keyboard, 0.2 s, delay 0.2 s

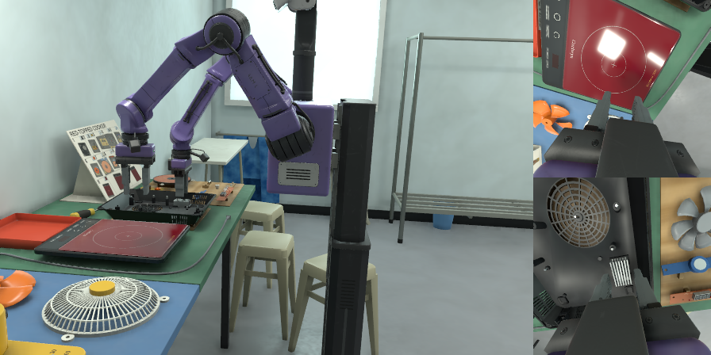R -287 442 1686, 0 100 0, 11 0 99, 42. L -338 331 1267, 0 100 0, 100 0 6, 40. Base. Camera 510, 1 22 98, 100 -4 0

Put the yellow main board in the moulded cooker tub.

R> a29 r2 w33
